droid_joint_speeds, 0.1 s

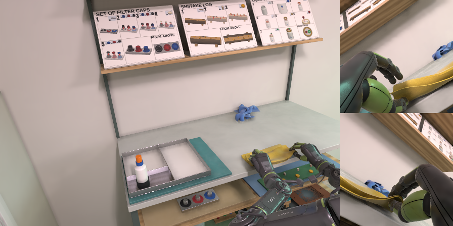R joints 41 33 -82 99 -59 -70 108, 564 -104 26, 88 1 -47, 47 1 88, 0, tips 16 43 123, 22 56 126, 6 53 124, -10 43 56, -22 42 51. L joints 38 41 -75 104 -56 -53 107, 563 108 34, 83 -17 -54, -53 10 -84, 32, tips 15 -23 124, 24 -70 126, 6 -70 126, -10 -40 66, -21 -39 60. Torso joints 406. Base. Camera -148 694 699, 88 -23 -41, -28 -95 -9

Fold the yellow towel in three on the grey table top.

[0.00, 0.00, 0.00, 0.00, 0.00, 0.00, 0.00, 1.00, 0.000, 0.000, 0.000, 0.000, 0.000, 0.000, 0.000, 0.000, 0.000, 0.000, 0.000, 0.000, 0.000, 0.000, 0.000, 0.40, 0.07, -0.10, 0.21, 1.34, -0.01, -0.79, 0.68, 0.000, 0.000, 0.000, 0.000, 0.000, 0.000, 0.000, 0.000, 0.000, 0.000, 0.000, 0.000, 0.000, 0.000, 0.000, 0.000, 0.000, 0.000, 0.00]
